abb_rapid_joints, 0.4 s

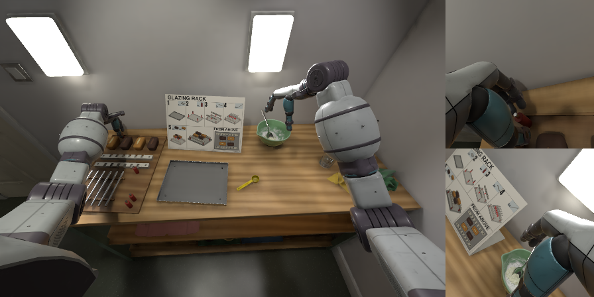R joints 50 22 -23 99 43 -91 -3, 740 -121 281, 0 0 -100, 82 57 0, 119, tips 21 -14 152, 30 130 154, 6 130 155. L joints 41 38 1 55 20 -60 17, 755 739 53, 0 0 -100, -81 -59 0, 32, tips 22 -32 153, 33 -85 154, 9 -85 154. Torso joints 566. Base. Camera 109 13 726, 67 12 -73, 17 -99 0
T_ROB_R: MoveAbsJ [50.2,21.7,-22.6,98.7,42.9,-91.2,-2.6], vmax, fine, tool0;
T_ROB_R: g_MoveTo 119.0;
T_ROB_R: Set_thumb [21.3,-13.5,151.9];
T_ROB_R: Set_index [29.9,129.6,153.6];
T_ROB_R: Set_middle [5.8,130.3,154.5];
T_ROB_L: MoveAbsJ [41.2,38.3,1.1,55.0,20.4,-59.6,16.9], vmax, fine, tool0;
T_ROB_L: g_MoveTo 31.8;
T_ROB_L: Set_thumb [21.7,-32.5,152.7];
T_ROB_L: Set_index [33.3,-84.7,153.9];
T_ROB_L: Set_middle [8.7,-84.7,153.9];
Set_torso [566.0];
Set_base [0.0,0.0,0.0];

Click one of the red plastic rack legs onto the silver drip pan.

T_ROB_R: Set_thumb [21.3,-13.4,152.0];
T_ROB_R: Set_index [30.0,129.5,153.6];
T_ROB_R: Set_middle [5.7,130.2,154.5];
T_ROB_L: MoveAbsJ [41.1,38.1,1.1,54.6,20.3,-59.0,16.9], vmax, fine, tool0;
T_ROB_L: g_MoveTo 33.1;
T_ROB_L: Set_thumb [21.6,-31.2,152.9];
T_ROB_L: Set_index [33.6,-85.2,154.2];
T_ROB_L: Set_middle [8.7,-85.1,154.0];
Set_base [0.0,-0.1,0.0];
